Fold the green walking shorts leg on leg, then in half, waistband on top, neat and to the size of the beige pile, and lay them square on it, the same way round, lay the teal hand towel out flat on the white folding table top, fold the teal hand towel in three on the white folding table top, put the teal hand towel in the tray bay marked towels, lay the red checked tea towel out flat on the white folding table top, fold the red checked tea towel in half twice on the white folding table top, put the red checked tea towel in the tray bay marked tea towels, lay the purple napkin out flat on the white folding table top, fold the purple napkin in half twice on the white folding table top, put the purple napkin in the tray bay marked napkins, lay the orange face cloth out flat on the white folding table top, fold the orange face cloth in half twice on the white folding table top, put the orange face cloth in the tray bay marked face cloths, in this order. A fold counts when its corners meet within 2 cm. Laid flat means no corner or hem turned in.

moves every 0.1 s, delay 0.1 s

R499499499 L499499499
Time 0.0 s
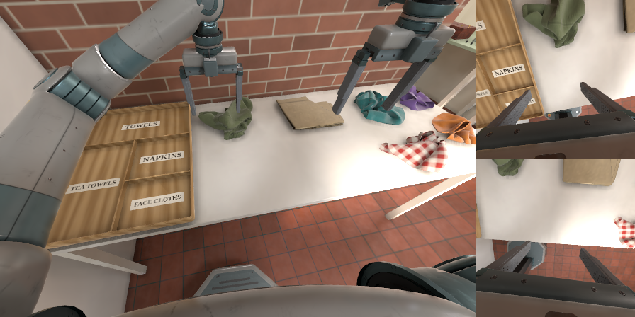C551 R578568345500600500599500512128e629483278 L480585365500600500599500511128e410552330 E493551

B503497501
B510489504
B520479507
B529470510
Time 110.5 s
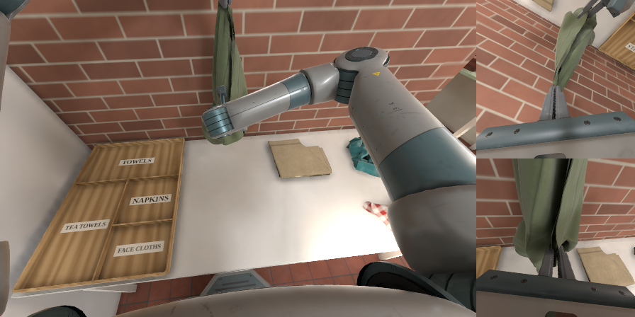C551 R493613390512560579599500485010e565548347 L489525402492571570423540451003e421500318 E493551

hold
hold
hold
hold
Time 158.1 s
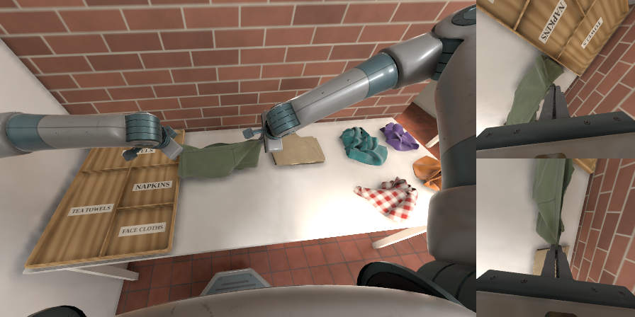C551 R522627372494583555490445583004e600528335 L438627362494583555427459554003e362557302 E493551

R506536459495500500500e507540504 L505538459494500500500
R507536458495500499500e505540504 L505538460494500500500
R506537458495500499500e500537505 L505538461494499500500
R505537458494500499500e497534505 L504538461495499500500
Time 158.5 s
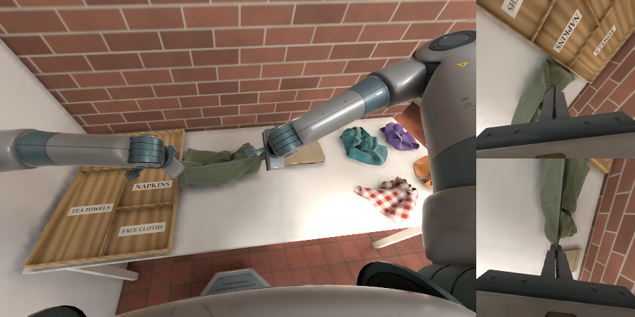C551 R523638359494586550490450586004e601538337 L440638350495586550426463557003e361564301 E493551

R504536458494500500500e495532504 L505537461495499500500
R504535458494501500500 L505538461495500500500
R505535458495501500500 L505537461494500500500
R506535459495500500500e502544498 L504537461494500500500
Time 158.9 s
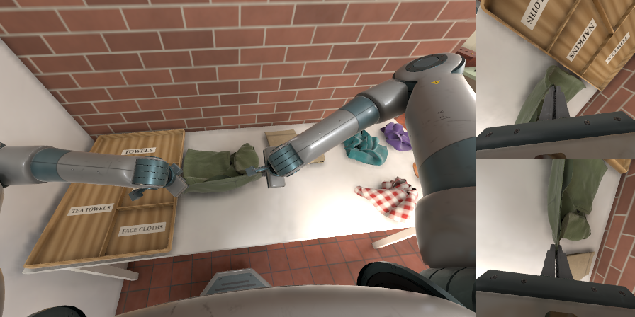C551 R525651346495589544490455589004e599551339 L441651337495589545426467558003e362574299 E493551

R506537459495500500500e505549495 L503536461494500500500
R506537460494500500500e504547494 L502535461495500500500
R506537461494500500500 L501535461495500500500
R506536462495500499500 L502535462495500500500
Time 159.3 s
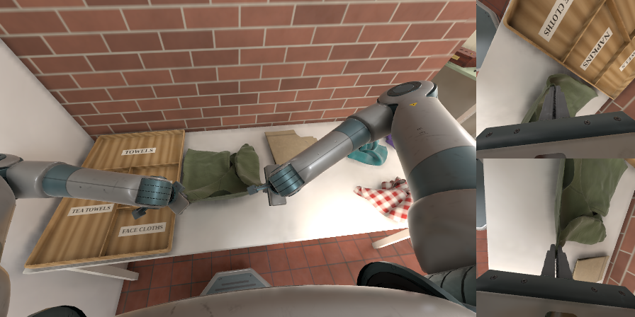C551 R526661335495592540489460591004e600562338 L442661327496591540426470560003e363581298 E493551

R505535463495500499500e502542491 L502535464495500499500
R505534462495500499500e506547487 L504534464494500500500
R506535462495501500500 L505534463494500500500
R507535461495501500500 L505534462494500500500
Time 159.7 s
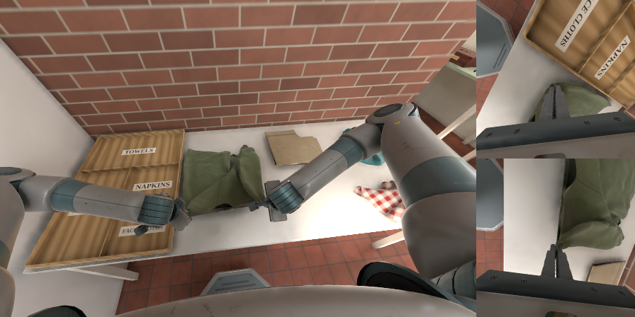C551 R527672325496594535489465593004e600575336 L444672316497594535426474562003e364589295 E493551

R506534462495501500500 L504534462495500500500
R504533463494500500500 L503534462495500500500
R502531464495500500500e504538482 L503533463495500500500
R502527468495500500500e505535482 L502529467495500500500
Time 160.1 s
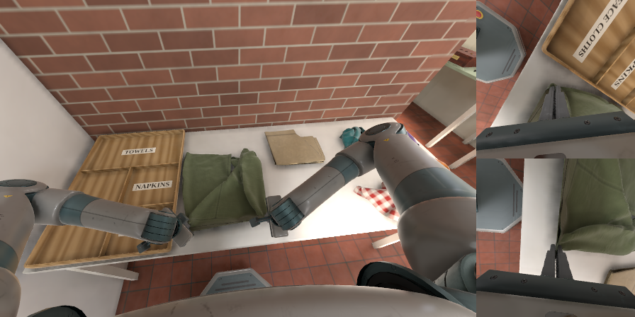C551 R529684312497596529489471595004e600591331 L445684303497596529426478563003e365599291 E493551

R503521474e505528484 L502522474
R502513483497500500500e502516491 L501514483
Re501507495
L500503496499499500500
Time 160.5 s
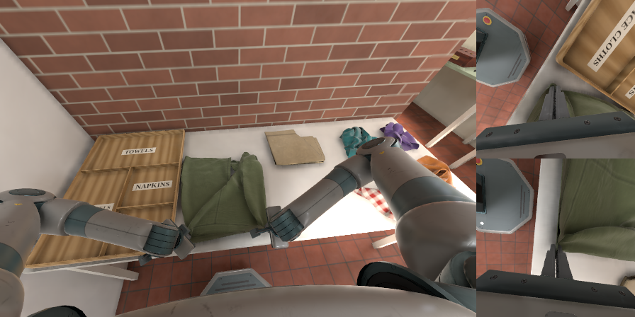C551 R529689306497597526489474596004e601598327 L446689297497596527426480564003e366603289 E493551

hold
hold
R501500498
R501500498501500500506
R501501498
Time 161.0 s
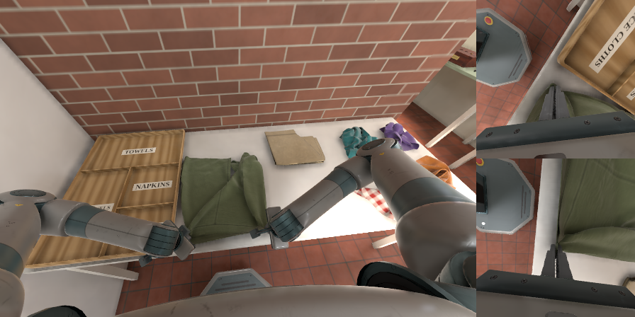C551 R529689306497597525489474596004e602598327 L446690297497596526425481563003e366604288 E493551

R501502498500500500520
R501502498500500500500
R501501496500500500508 L500500499
R501497492
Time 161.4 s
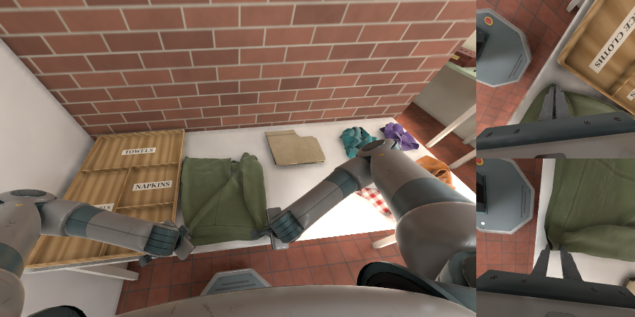C551 R529690306497597526489474596026e602598327 L446690297497596526425481563003e366604289 E493551

R502492489500500500505
R504484486
R505478486500501500500
R504476489499506501500
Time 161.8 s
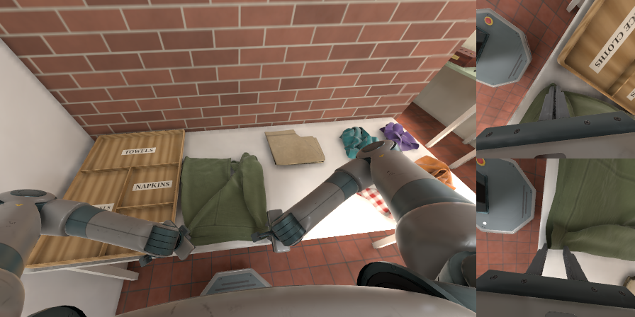C551 R530688303497597526489474596039e602599326 L446690297497596526425481563003e366604289 E493551

R503478493497512501500e503493501
R501481496495518502500e503494501
R499483497494521502497
R498484498494523502500
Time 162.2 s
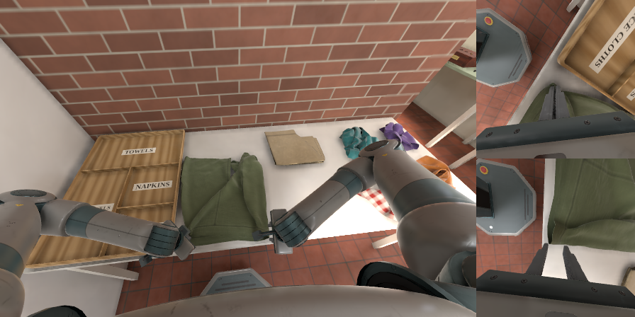C551 R531681301499597523502477597039e604598326 L445690297497596526425481563003e366604289 E493551

R497484499494523502500
R495485500494524502500
R494486500494524502500
R493487502494524502500
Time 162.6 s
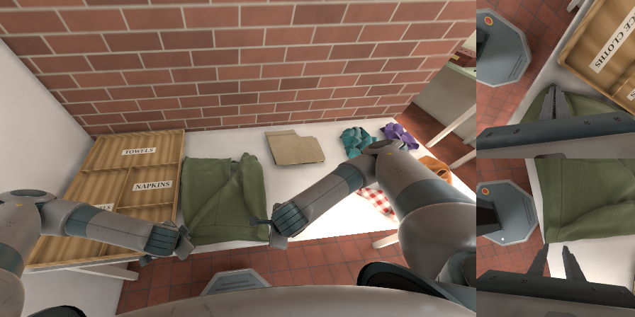C551 R530676300501599516527484595036e604598326 L446690297497596526425481563003e366604289 E493551

R491488503494524503496
R490490505493524503500e501495502
R489491507493524503496e500495502
R487492510494524502500
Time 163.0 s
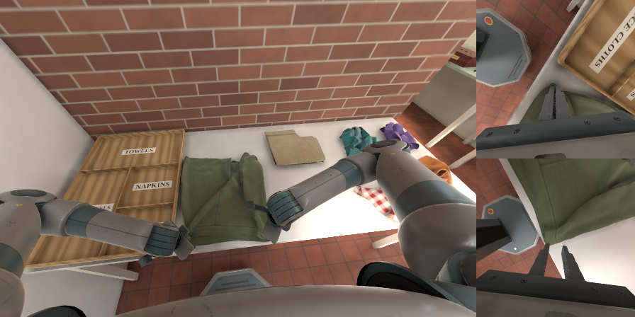C551 R527673302502600509551492586030e604597326 L446690297497596526425481563003e366604289 E493551

R485493512494523502500
R485494511495520502500
R488496510496516502500
R492497506497510502500
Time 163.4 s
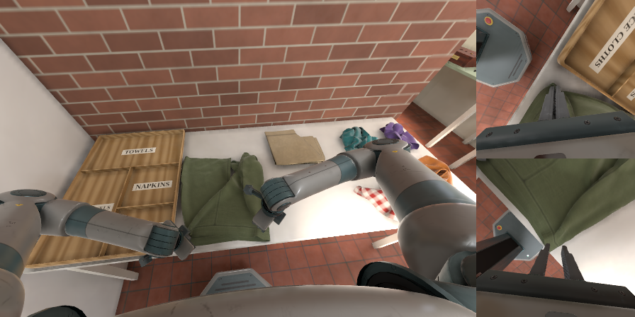C551 R523671305501600502570498571030e603597327 L446690297497596526425481563003e366604288 E493551

hold
hold
R500499499500501500500
hold
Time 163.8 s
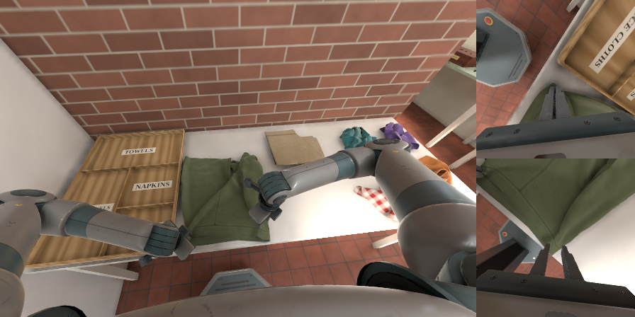C551 R521670307500600500575500567030e603597327 L446690297497596526425481563003e366604288 E493551

hold
R499501499500504500500
R498503498500508500500
R497506498500514500500
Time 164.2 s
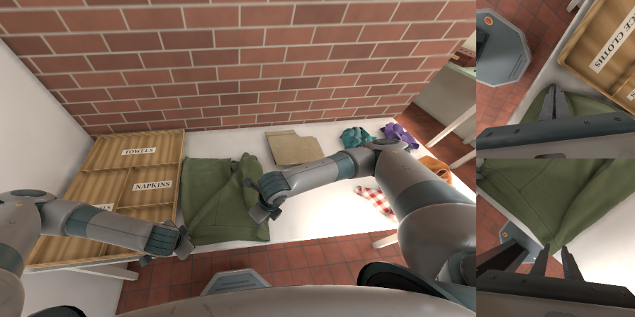C551 R521670307500600500576500565030e603597327 L446690297497596526425481563003e366604288 E493551

R496508497501518500504
R495510497501521500500
R494511497501522500500
R495512496500522500500
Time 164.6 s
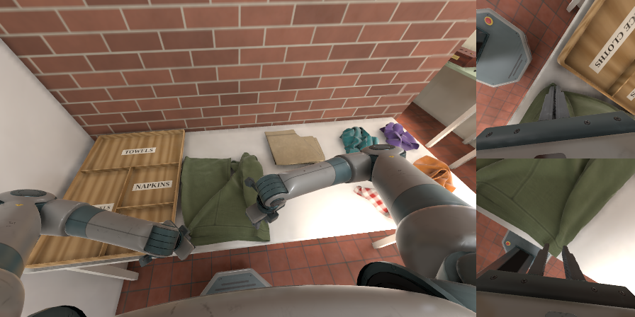C551 R520673306500600500587500549034e602601325 L446690297497596526425481563003e366604288 E493551

R496513496500522500500
R497514496500522500500e498515491
R497514496500522500503
R497514497501522500500
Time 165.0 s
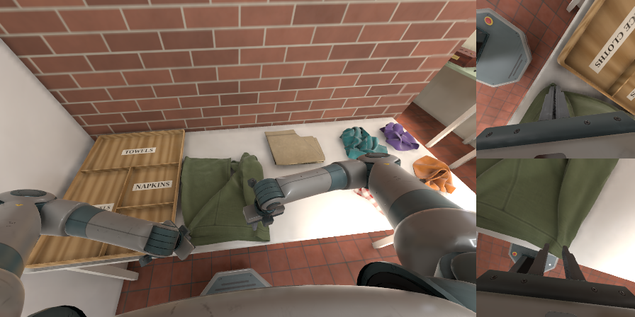C551 R519678305500600500596500527034e601607322 L446690297497596526425481563003e366604288 E493551

R497515498501522500497
R498516498500521500500
R499516498500520500500
R500517498500514500500
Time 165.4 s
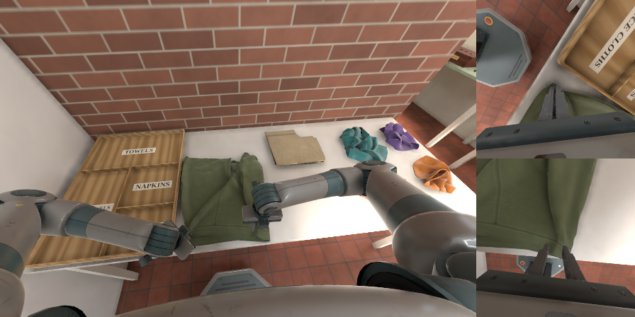C551 R518683305501600500600499501034e601613318 L446690297497596526425481563003e366604289 E493551

R499517497
R499518498
R498518497
R499516498
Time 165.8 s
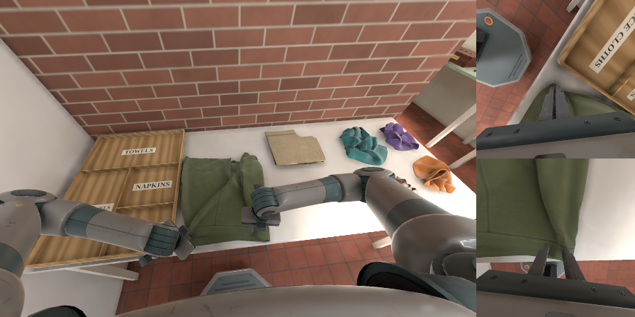C551 R517688304501600500600499494034e601616315 L446690297497596526425481563003e366604289 E493551

R499513498
R500509499
Re500499500
R500503499
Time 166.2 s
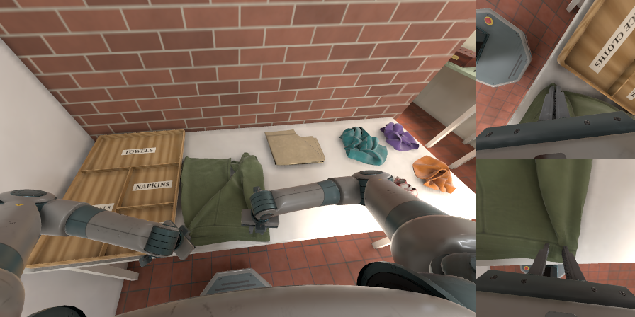C551 R517692304501600500600499494034e600618314 L446690297497596526425481563003e366604289 E493551

hold
hold
hold
R500503499500500500493
hold
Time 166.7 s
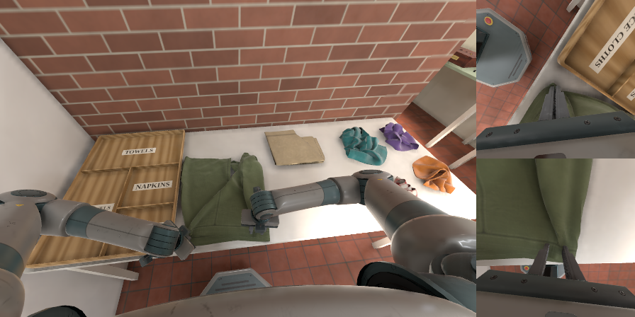C551 R517692304501600500600499494032e600617314 L446690297497596526425481563003e366604289 E493551

hold
hold
R501503499500501500493
hold
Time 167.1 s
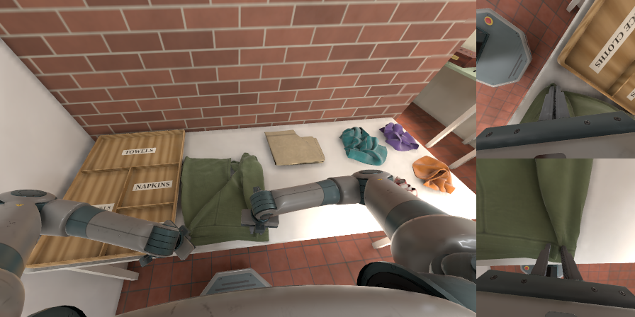C551 R517692304500600500600500494021e600617315 L446690297497596526425481563003e366604289 E493551

hold
R501503499501500500500
R501503499501500500492
hold
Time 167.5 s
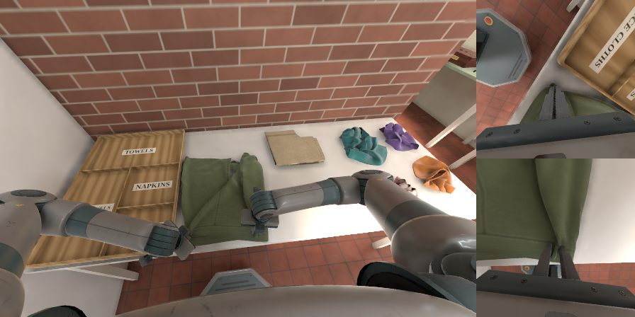C551 R517692304500600500600500494014e600618314 L446690297497596526425481563003e366604289 E493551

R501503499500500500500
hold
R501503499500500500495
hold
hold
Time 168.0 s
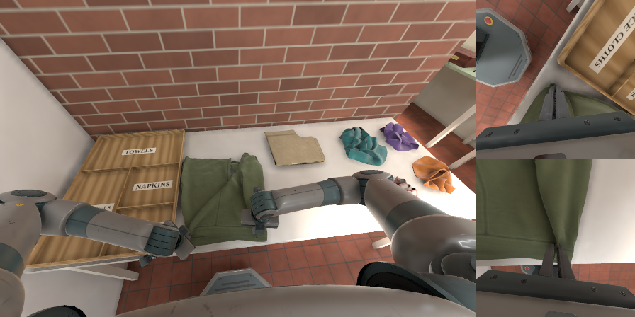C551 R517692304500600500600500494009e600618314 L446690297497596526425481563003e366604289 E493551

hold
R501503499500500500495
R501503499500500500495
hold
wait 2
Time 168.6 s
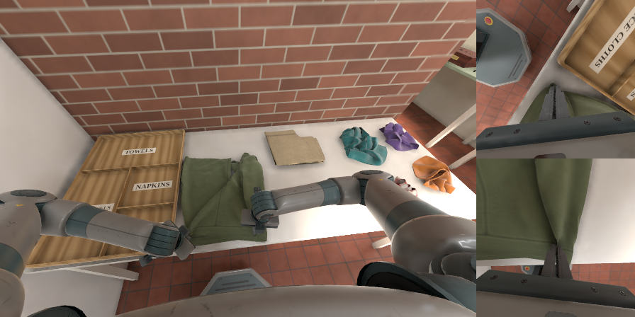C551 R517692304500600500600500494004e601618314 L446690297497596526425481563003e366604289 E493551

R501503499500500500490
hold
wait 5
R504499500 L504497500
R508495501 L508495502
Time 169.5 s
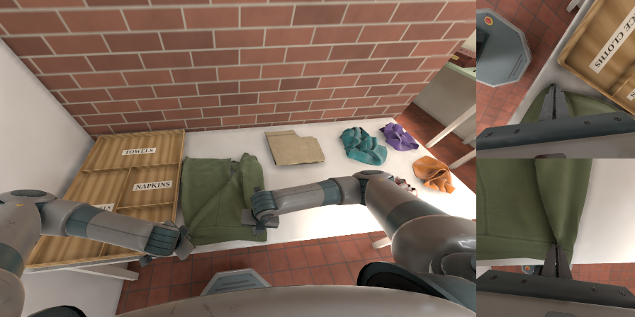C551 R517692304500600500600500494003e601618314 L446690297497596526425481563003e366604289 E493551

R514490502 L513492503
R519486503 L516491503
R521486504 L520492502
R522490504 L521494502
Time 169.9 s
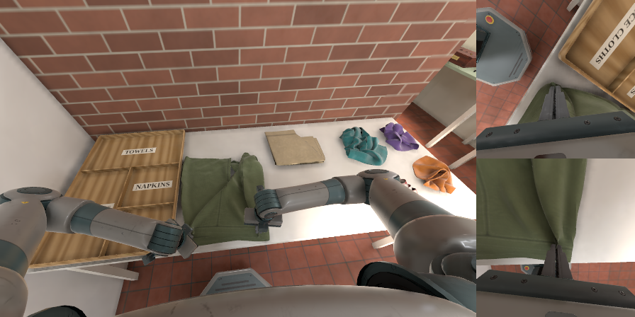C551 R521689305500600500600500494003e606614313 L449688298497597526425481563003e370605292 E493551

R522494505 L522496503
R522496505500500499500e520486497 L522498504
R522498505e520486496 L523500504
R523500505e520486495 L523501503
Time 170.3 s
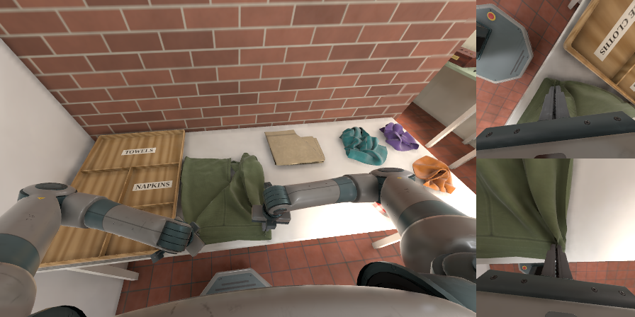C551 R527687306500600500600500494003e611612312 L455687299497596526425481563003e375607295 E493551

R524502505 L524501503
R524502505 L524501503
R525503504 L525501504
R525504503 L525502503
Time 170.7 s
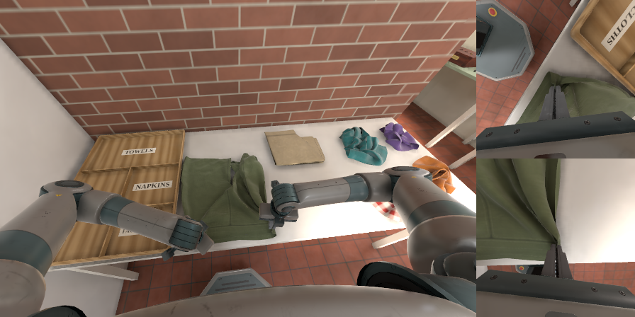C551 R534688308500600500600500494003e617608310 L462688300497597526425481563003e383610299 E493551

R523505502 L522502503
R519505502 L517502502
R512503501 L511501502
hold
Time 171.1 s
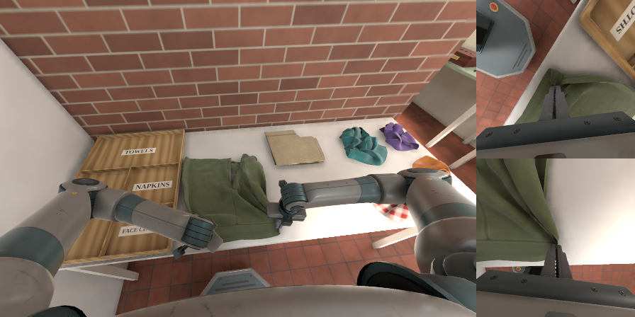C551 R541690310500600500600500494003e624604306 L470688301497597526425480563003e390612302 E493551

hold
hold
hold
hold
hold
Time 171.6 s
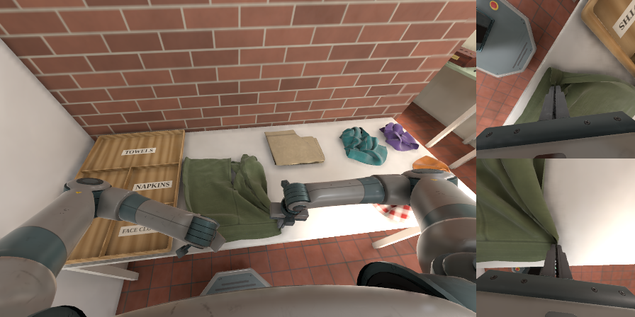C551 R543690310500600500600500494003e625604305 L471689302497596526425481563003e391613303 E493551

R499500500
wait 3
R502502500 L499502499
R503505500500500500514 L500504499500501500514
R505506500500500500506 L500505498500501500506
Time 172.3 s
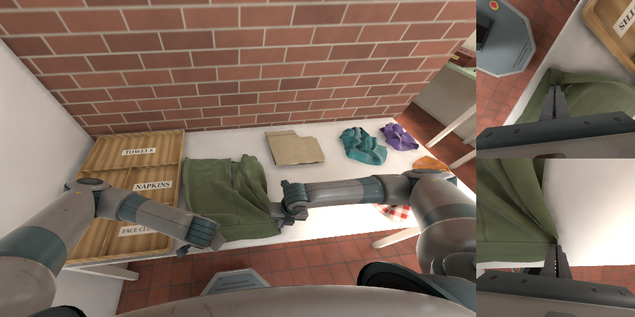C551 R543690310500600500600500494003e625604306 L471689302497596526425481563003e391613303 E493551

R504505499500500500509 L500503498500500500512
R504502499
R503500498 L501500499
hold
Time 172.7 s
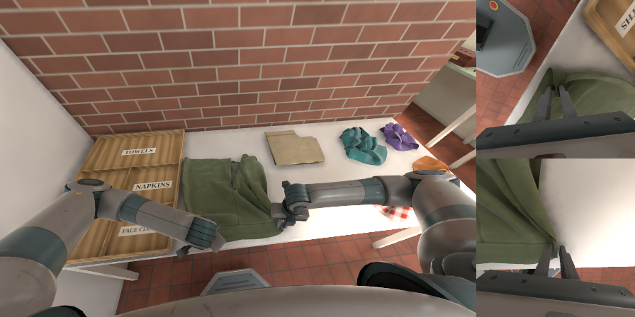C551 R544692310500600500600500494021e626604304 L471690302497597526425481563020e391613302 E493551

R501499498500500500507 L500499499500500500508
R501497499 L499497499
R501493500500500500504 L499493499500500500504
R501481501 L499482500
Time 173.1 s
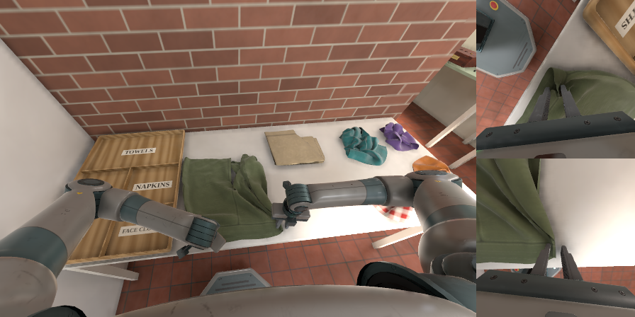C551 R545692310500600500600500494032e626604304 L471690302497597526425481564032e391613302 E493551

R501470501 L500472500
R501464501e505482508 L500467500
R501466499e504483508 L500469499
R501476499 L499479498
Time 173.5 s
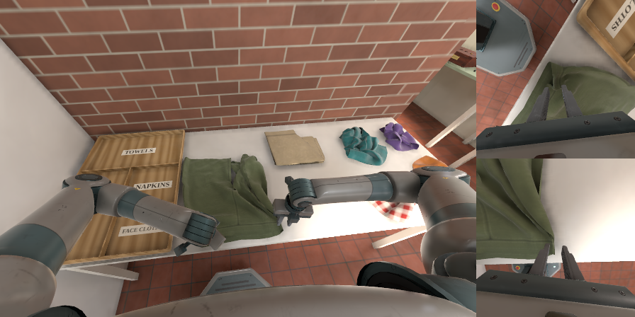C551 R545683310500600500600500494032e628600305 L471682302497597526425481563032e391610305 E493551

R501486498500500500505 L499488498500500500505
R500494499
R500497499500500500497 L500498499500500500497
R499499499
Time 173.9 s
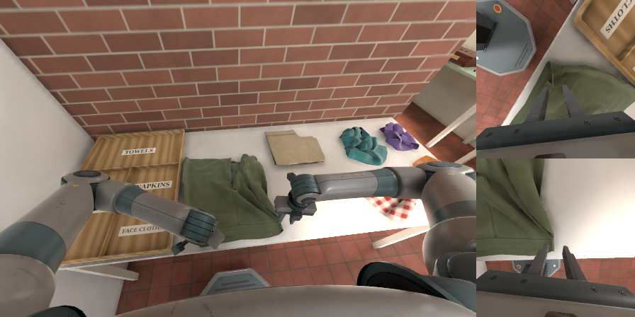C551 R545679310500600500600500494034e629597306 L471678302497597526425481563036e391608306 E493551

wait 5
L499500499
hold
L499500500
hold
hold
R499497503501499500500 L498497501500496499500
